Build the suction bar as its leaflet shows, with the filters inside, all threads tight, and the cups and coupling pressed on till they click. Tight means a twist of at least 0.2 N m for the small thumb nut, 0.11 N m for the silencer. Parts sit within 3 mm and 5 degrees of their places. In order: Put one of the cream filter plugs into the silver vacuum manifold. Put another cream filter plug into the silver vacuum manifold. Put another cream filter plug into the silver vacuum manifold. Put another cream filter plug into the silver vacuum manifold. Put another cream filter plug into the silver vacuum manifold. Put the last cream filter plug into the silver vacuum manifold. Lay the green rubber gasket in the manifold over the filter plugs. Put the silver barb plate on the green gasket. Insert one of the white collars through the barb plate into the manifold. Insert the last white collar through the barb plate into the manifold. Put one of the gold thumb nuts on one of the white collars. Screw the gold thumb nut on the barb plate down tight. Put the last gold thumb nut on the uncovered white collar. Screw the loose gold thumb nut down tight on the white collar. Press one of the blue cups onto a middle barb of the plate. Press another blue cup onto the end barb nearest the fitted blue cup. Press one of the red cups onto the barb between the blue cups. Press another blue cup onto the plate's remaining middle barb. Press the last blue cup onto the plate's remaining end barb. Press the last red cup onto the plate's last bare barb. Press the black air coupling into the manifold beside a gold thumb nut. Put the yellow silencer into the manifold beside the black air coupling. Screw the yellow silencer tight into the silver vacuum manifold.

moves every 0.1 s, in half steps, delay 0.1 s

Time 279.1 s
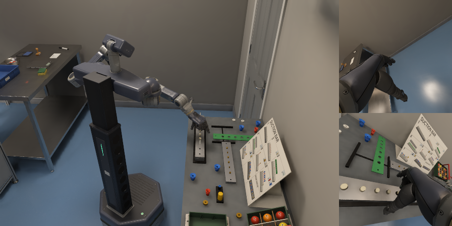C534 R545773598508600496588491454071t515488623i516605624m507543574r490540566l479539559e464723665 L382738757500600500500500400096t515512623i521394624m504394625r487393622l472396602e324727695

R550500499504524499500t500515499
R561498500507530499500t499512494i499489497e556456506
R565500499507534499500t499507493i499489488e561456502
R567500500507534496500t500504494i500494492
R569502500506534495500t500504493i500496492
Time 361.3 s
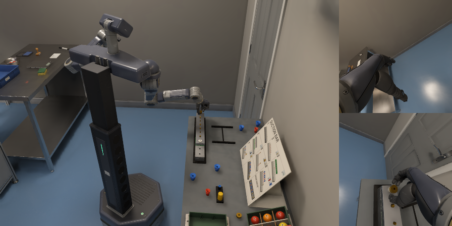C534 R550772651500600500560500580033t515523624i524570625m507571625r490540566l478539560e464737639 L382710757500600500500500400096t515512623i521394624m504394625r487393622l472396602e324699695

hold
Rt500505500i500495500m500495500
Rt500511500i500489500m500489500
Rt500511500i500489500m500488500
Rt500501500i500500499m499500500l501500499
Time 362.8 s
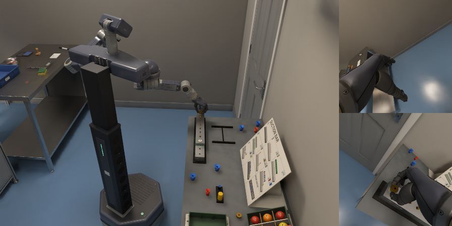C534 R549772651499600501598502482018t514530624i523563625m506564625r491540559l479540553e447711657 L382710757500600500500500400096t515512623i521394624m504394625r487393622l472396602e324699695

R504500499500580500500
R504500499498584501500r499501499l500501499
R503500497498594501500
R503500497500606500500e587484520
R503500497500614500500i499496498r500502499l500501499
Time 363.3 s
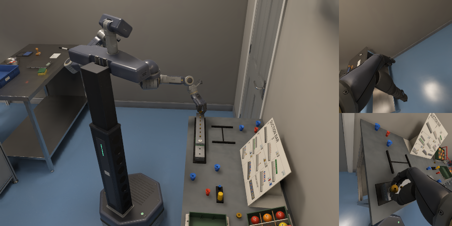C534 R550772651499600502554502416018t514530624i524562625m506564625r490541557l479541551e461708661 L382710757501600500500500400096t515512623i521394624m504394625r487393622l472396602e324699695

R505500496498616501500e624468511
R505500496498616501500
R503500495501616502500e628464488
R503500495501616502500
R503500495501614502500
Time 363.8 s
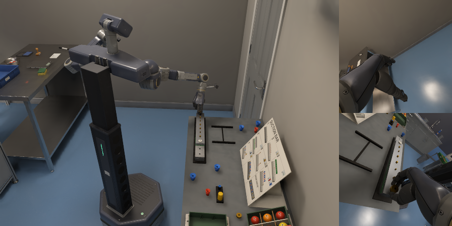C534 R550772651501600501451501413018t514531624i524563625m506564625r490543556l478542551e493699660 L382710757500600500500500400096t515512623i521394624m504394625r487393622l472396602e324699695

R502498496501582502500e570480476
R502498496501536502500
R502498496500508500500
hold
Rt504510497i499495499
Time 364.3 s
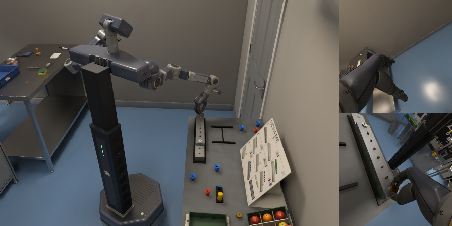C534 R550772651500600500416500445018t514531624i524563625m506565625r490543556l478542551e501697657 L382710757500600500500500400096t515512623i521394624m504394625r487393622l472396602e324699695

Rt502505499i499498500m500497499
Rt499500500i500501500m500501500
Rt499498500i500502500m500502500
R502500496500498500500t500497500i500503500m500503500
R500500497500464500500t500496500i500504500m500504500
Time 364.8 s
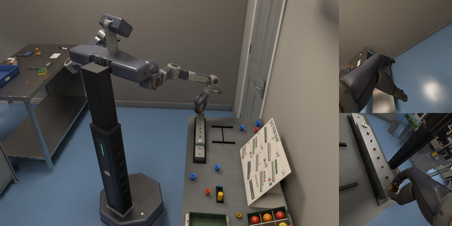C534 R550772651501600500416501445022t514529624i524565625m506567625r490543556l478542551e501697657 L382710757500600500500500400096t515512623i521394624m504394625r487393622l472396602e324699695

R499500498500420500500t500496500e442516522
R497500500500394500500t500496500r500499502l500499501
R497500500500386500500t501497500i500502500r500497503l501497503
R497498500500386500500i500502500r500498506l500499504e380532512
R499498498502386499500r500499504l500499503
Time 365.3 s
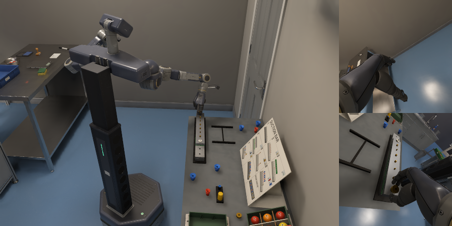C534 R550773651500600501484501401031t514524624i524569625m506570625r490541558l478540553e476704662 L382710757500600500500500400096t515512623i521394624m504394625r487393622l472396602e324699695

R499500496502384499500l500499506e382530490
R499500496499384498500i500501500r500500502
R497500497499396498500e413516480
R500500497500410497500r500500502
R500500497502416499500r500500502
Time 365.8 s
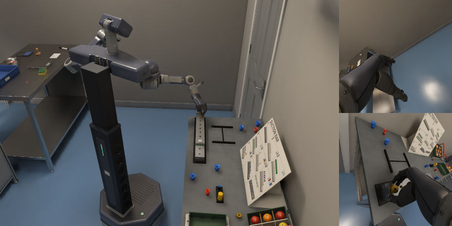C534 R550772651499600501577502436032t515523624i524571625m506570625r490540563l478539559e451709658 L382710757500600500500500400096t515512623i521394624m504394625r487393622l472396602e324699695

R500500494499420498500r500500502e470524478
R500500494500424497500r500500502e481544472
R500500494502424499500
R499498496500418500500
R500498497500410500500
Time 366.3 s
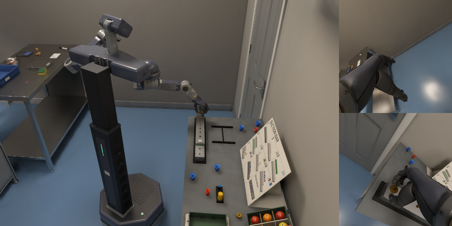C534 R550772651499600500600501506032t515523624i524571625m506570625r490540566l478539559e448721651 L382710757500600500500500400096t515512623i521394624m504394625r487393622l472396602e324699695

R502500499502404499500
R502502499503394500500
R499502496501408502500
R498502494501452502500
hold
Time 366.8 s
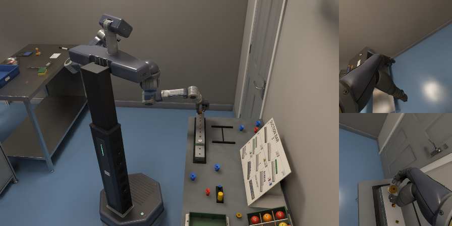C534 R550772651501600500562500579032t515523624i524571625m506570625r490540566l478539559e463738638 L382710757500600500500500400096t515512623i521394624m504394625r487393622l472396602e324699695

R496500498501498502500
hold
hold
Rt500506500i500494500m500493500
Rt500511500i500489500m500488500
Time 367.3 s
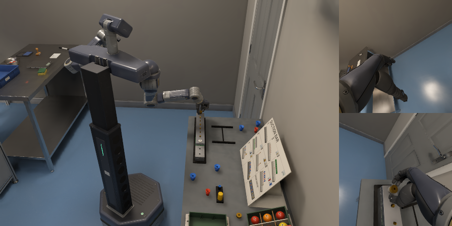C534 R550772651500600500560500580032t515524624i524571625m506570625r490540566l478539559e464738638 L382710757501600500500500400096t515512623i521394624m504394625r487393622l472396602e324699695

Rt500511500i500489500
R500500497500502500500t500501500i499500500m500500499
Rt501506498i499500499m500500498r500500498l501500498
R500500497500510500500t502512496i499497498m499497497r500500497
R502500499501548502500i499495498l501501497e458476521
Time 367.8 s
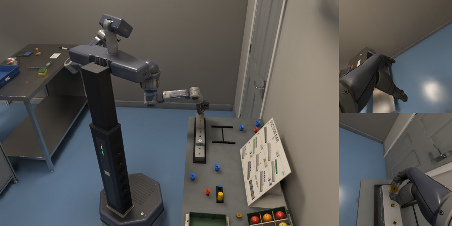C534 R550772651500600500561500579019t515530624i524565625m506563625r490540565l479539558e463738638 L382710757500600500500500400096t515512623i521394624m504394625r487393622l472396602e324699695

R500500500501588502500t502513496i499493498m500493498r500500497
R500500500500598500500m500495499r500500497l501500498e424428553
R500498500499594498500l500500498
R500500500497588500500r500500497l500500498
R500500500498580501500l500500498
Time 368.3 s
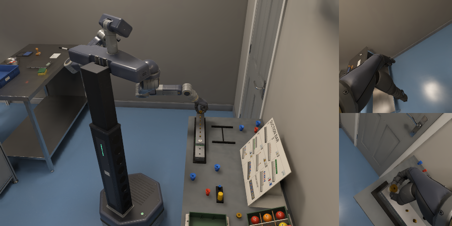C534 R550773651499600501599501513017t514531624i524564625m506562624r490540560l479540555e447718652 L381710757500600500500500400096t515512623i521394624m504394625r487393622l472396602e324699695

R503500500500576500500r500501497l500501498
R503500500500578500500
R503500500499580498500
R503500500497582500500r499501499l500501499
R503500500498592501500
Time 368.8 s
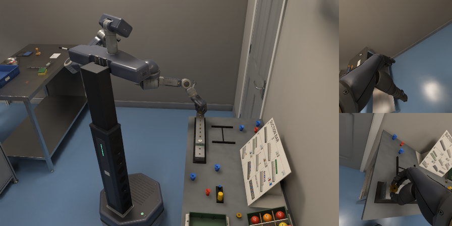C534 R549773651499600501582501442017t514531624i524563625m506562624r490541557l479541552e452709658 L382710757500600500500500400096t515512623i521394624m504394625r487393622l472396602e324699695

R504500499500606500500
R504500499500614500500r500501499l500501499e608474520
R503500497500616500500
R505500496498616501500e629464501
R505500496500616503500
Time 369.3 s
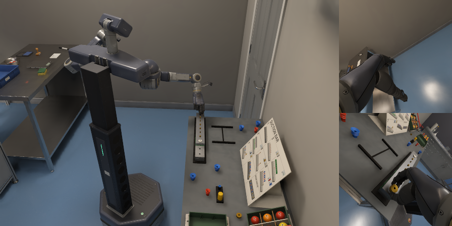C534 R549773651500600500494500400017t514531624i524563625m506562625r490542556l478542551e480703662 L382710757500600500500500400096t515512623i521394624m504394625r487393622l472396602e324699695

R503500495501616502500
R503500495501614502500e607468470
R503498495501586502500
R503498495501540502500
R502498493500510500500
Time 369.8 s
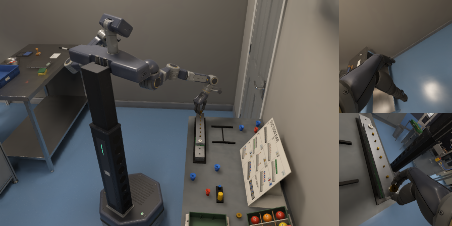C534 R550773652499600500417500444017t513531624i524564625m506562625r490543556l478542551e501697657 L382710757500600500500500400096t515512623i521394624m504394625r487393622l472396602e324699695

hold
Rt504512497
Rt502506498i500497499m500498499
Rt500499500i500501500m500501500
Rt500498500i500502500m500502500
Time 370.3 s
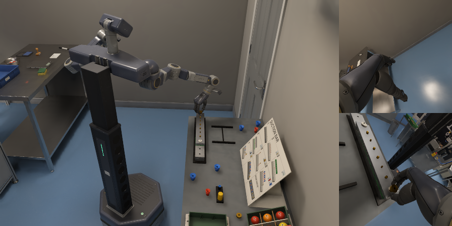C534 R550773652500600500416500445019t513530624i524564625m506563625r490543556l478542551e501697657 L382710757500600500500500400096t515512623i521394624m504394625r487393622l472396602e324699695

R502500496500498500500t500498500i500503500m500503500
R502500496500470500500t501497500i500504500m500504500
R500500497500424500500t501496500i500504500m500506500r500499502l500499502e442518519
R499500498502396499500t501496500r500499504
R497498500502386499500i500502500r500497505l501498505e391530524
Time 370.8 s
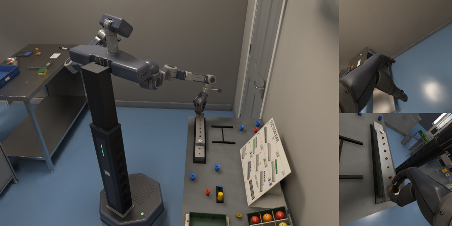C534 R550773651500600501451501413030t514525624i524569625m506569625r490542558l478541552e490701660 L382710757500600500500500400096t515512623i521394624m504394625r487393622l472396602e324699695

R497498497500384500500t501498501r500499506l500499503
R499498496499386498500l501498505e379532502
R500500497500386497500r500501503
R500500497502384499500r500500502l501499503e391526482
R500498497499394498500r500500502
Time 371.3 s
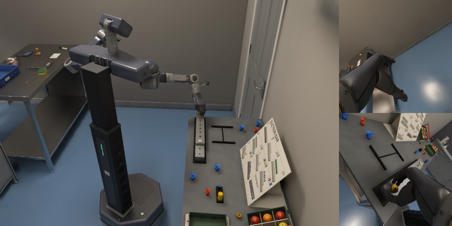C534 R550773651499600501556502417033t515523625i524570625m506570625r490541565l479539559e458709660 L382710757500600500500500400096t515512623i521394624m504394625r487393622l472396602e324699695

R499498496499408498500l500500501e437508483
R500500497502416499500
R502502496502420499500e469522480
R500500494499422498500e481542472
R500500494500424500500
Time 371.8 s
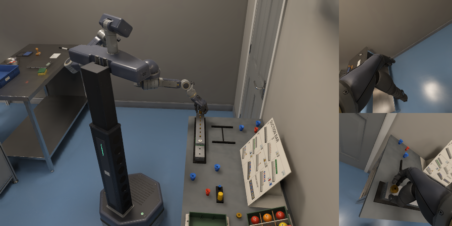C534 R550773651499600500599501483033t515523625i524570625m506570625r490540566l479539559e447714655 L382710757500600500500500400096t515512623i521394624m504394625r487393622l472396602e324699695

R502500496502420499500e511568458
R500500497502412499500
R500498497503404500500
R500500497501394502500e580576446
R500502497501404502500
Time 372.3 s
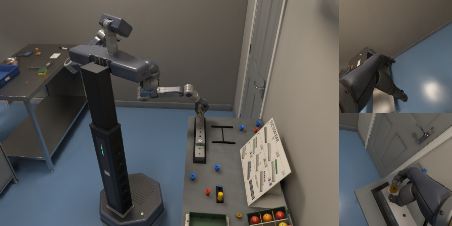C534 R550772651500600499577500564033t515523625i524570625m506570625r490540566l479539559e457734641 L382710757501600500500500400096t515512623i521394624m504394625r487393622l472396602e324699695

R499502496501448502500
R497502497501484502500
R496500498
hold
Rt500508500i500495501m500494501
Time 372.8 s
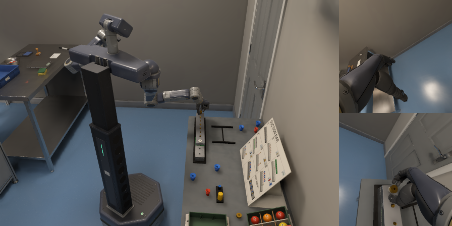C534 R550772651500600500560500580033t515523625i524570625m506570625r490540566l479539559e464738638 L382710757501600500500500400096t515512623i521394624m504394625r487393622l472396602e324699695

R500502497501502502500t500513500i500490501m500489501
Rt500509500i500489500m500489500
Rt500503499m500494499
R500500497t501506498i499497499m500498498
R500500497500502500500t502513496i499496498m500496497r500500498l500501498
R500500497500520500500t502518495i498493498m500494497r500500497l501500497
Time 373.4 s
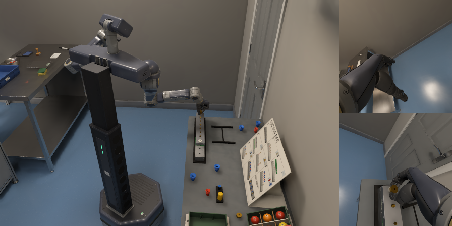C534 R550773651499600500560500580019t515529625i524563626m506563626r490540566l479539559e463737638 L382710757500600500500500400096t515512623i521394624m504394625r487393622l472396602e324699695

R500500497500562500500i498493497m500493497l501501497e446470526
R500498497500594500500t502516495r500500497l501501498
R500500497500600500500r500500497l501500498
R500500497498594501500i499492498l500500498
R500500494498586501500r500500497l500500498
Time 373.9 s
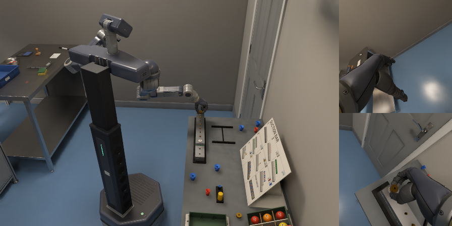C534 R549773651499600501597501523017t515531624i524564625m506562625r490540561l479540555e448722649 L381710757500600500500500400096t515512623i521394624m504394625r487393622l472396602e324699695

R500500497497580500500
R500500497497578500500r500501497l500501498
R500500497500578500500
R500498497500580500500
R502498496498586501500r499501498l500501498
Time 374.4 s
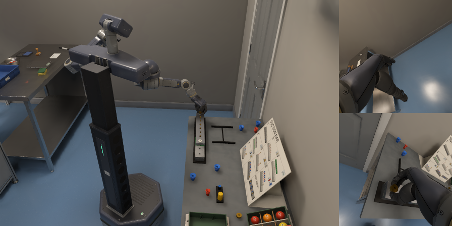C534 R549773651499600501587501450017t515532624i525564626m506563625r490541558l479541552e450710658 L382710757500600500500500400096t515512623i521394624m504394625r487393622l472396602e324699695

R502500496498598501500
R499500496500608500500e595478523
R499500496500614500500
R500500494501616502500e623466509
R499500496500614503500
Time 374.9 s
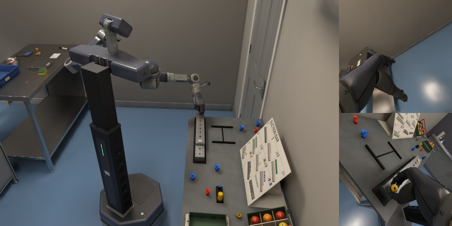C534 R549773651500600501507501400017t515531624i525563626m506562625r490542556l478542551e475704662 L382710757500600500500500400096t515512623i521394624m504394625r487393622l472396602e324699695

R499500496501614502500e624466487
R499500496501616502500
R499498496501608502500
R497498497501566502500e555482481
R497498497503524500500
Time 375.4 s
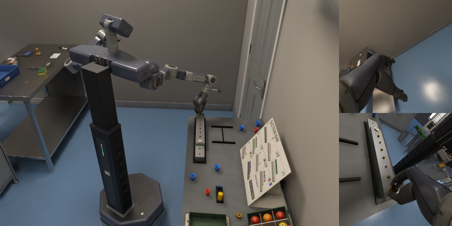C534 R550773651500600500419500442017t514531624i524562626m506562625r490542556l478542551e500697657 L382710757500600500500500400096t515512623i521394624m504394625r487393622l472396602e324699695

hold
hold
Rt502508498i499496499m500497499
R497500497t499500500i500499500m500501500
R497500497501498502500t500499500i500502500m500502500
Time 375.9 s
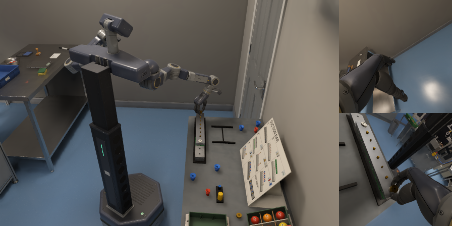C534 R550773651500600500416500446019t514529625i525563626m506563625r490542556l478542551e501697657 L382710757500600500500500400096t515512623i521394624m504394625r487393622l472396602e324699695

R497500497501490502500t500498500i500503500m500503500
R499500498502452499500t500497500i500504500m500504500
R499500498502410499500t500494500i500507500m500506500r500499502l500499501e428522524
R499500498500390500500t501495500m500505500r500499506l501497503
R499498498499386498500t501497500i499503500r500499505l501498505e388530518
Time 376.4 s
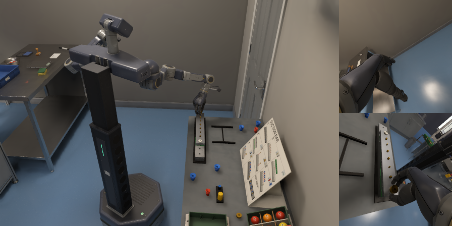C534 R549773651499600501459501409032t514523625i525570626m506569625r490541558l478540552e487701661 L382710757500600500500500400096t515512623i521394624m504394625r487393622l472396602e324699695

R499498498500384497500t501500500
R500500497502384499500r500500502l500500502e377532496
R502500496502384499500r500500502l500500503
R502498496500388497500r500500502e399524479
R500498497500398497500r500500502l500500503
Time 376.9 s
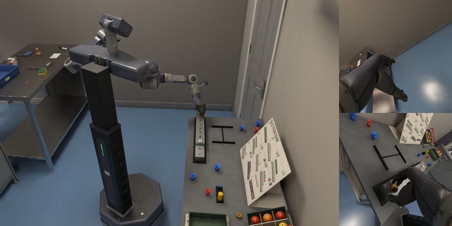C534 R549773651499600501562502421033t514523625i524571626m506570625r490541563l478539558e456709659 L382710757500600500500500400096t515512623i521394624m504394625r487393622l472396602e324699695

R500500497500410497500r500500502e446502487
R502500496500418497500r500500502e461508486
R500498497500422497500l501500501e473532476
R502498496500424497500e486548469
R502500496500422500500
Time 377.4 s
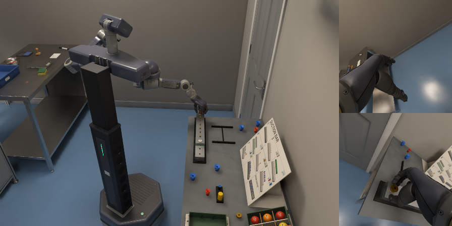C534 R549773651499600500599501488033t514523625i524571626m506570625r490541566l479539560e446715654 L382710757500600500500500400096t515512623i521394624m504394625r487393622l472396602e324699695

R500500497500416500500
R500498497502410499500
R500498497503400500500
R500500497503392500500
R499502496503420500500
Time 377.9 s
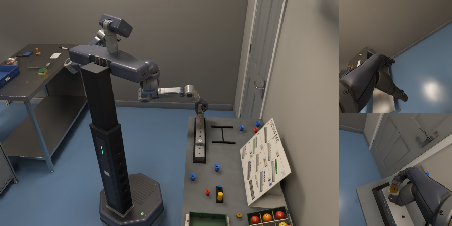C534 R550772651500600500571500570033t514523625i524571626m506570625r490541566l479539560e459736639 L382710757501600500500500400096t515512623i521394624m504394625r487393622l472396602e324699695

R499502496501466502500
hold
R497500497501500502500
hold
Rt501503500i500497500m500498500
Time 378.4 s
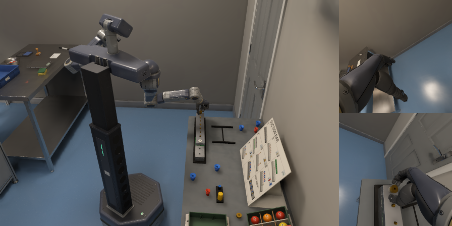C534 R549772651500600500560500580033t514523625i524570626m506570625r490541566l479539560e463738637 L382710757501600500500500400096t515512623i521394624m504394625r487393622l472396602e324699695

Rt501511500i500489500m500490500
R502500499t501504499i500498499m500499499
Rt500502500i500497500m500499500
Rt500503499i500496499m500498499
R499500498500502500500t500509498i499493499m500494499r500500499l500500498
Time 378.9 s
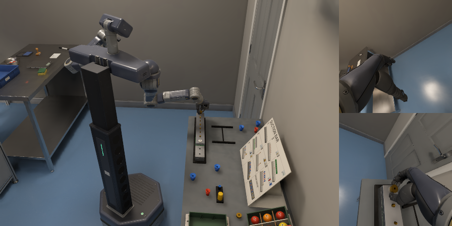C534 R550773651500600501560500580022t515528625i524564626m506566625r490541566l479539560e463738637 L382710757500600500500500400096t515512623i521394624m504394625r487393622l472396602e324699695

R500500497500504500500t501514496i499492498m500492498r500500497
R500500497500534500500t501511497i499494498m500495498l501500497e468482518
R502500499500580500500m500495499r500500497
R499500498500598500500r500500497l501501497e422436550
R500500497500594500500t501513497i499495499
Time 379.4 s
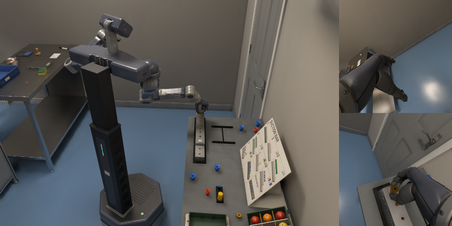C534 R549773651500600501591500542018t514530624i524562625m506564625r490540562l479539556e451730644 L382710757500600500500500400096t515512623i521394624m504394625r487393622l472396602e324699695

R500500497498588501500t502514496i499493498m500493497r500500497l500500498
R500500497498582501500l500500498
R502502499498578501500r500501497l500500498
R502500499498578501500l500501498
R502500499498580501500
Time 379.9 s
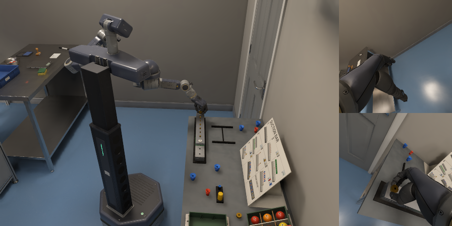C534 R549773651499600501594501466017t514531624i524562625m507564625r490541558l479540553e447710657 L382710757500600500500500400096t515512623i521394624m504394625r487393622l472396602e324699695

R502500499500582500500t503513496r500501498l500501499
R502500499500588500500
R503500497498600501500
R503500497500610503500e606476521
R503500497500616503500
